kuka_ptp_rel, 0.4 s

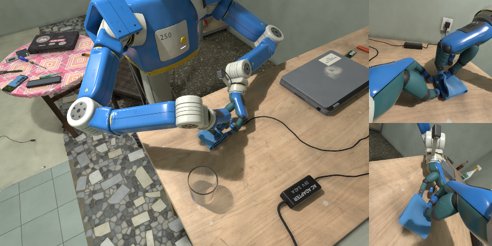R joints 50 54 -36 100 99 -74 -39, 539 -115 916, 1 7 -100, 8 99 7, 0, tips 16 39 123, 16 55 124, 7 45 63. L joints 49 41 -57 117 29 -51 105, 532 -81 893, 0 -76 -64, -100 -1 2, 13, tips 15 -27 124, 15 -66 125, 6 -44 74. Torso joints 532. Camera 834 -441 1507, -52 35 -78, 60 80 -5

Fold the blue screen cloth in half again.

R: PTP_REL {A1 1.29, A2 -0.81, A3 -0.98, A4 -0.44, A5 -0.47, A6 -0.90, A7 0.52}
R: SET_thumb({thumb_x -0.1, thumb_y -3.2, thumb_z 0.8})
R: SET_index({index_x -0.2, index_y 2.4, index_z 0.7})
R: SET_middle({middle_x 0.1, middle_y 0.8, middle_z 1.5})
L: PTP_REL {A1 -0.40, A2 1.78, A3 0.58, A4 1.03, A5 1.07, A6 0.56, A7 -0.46}
L: GRIP(13.2)
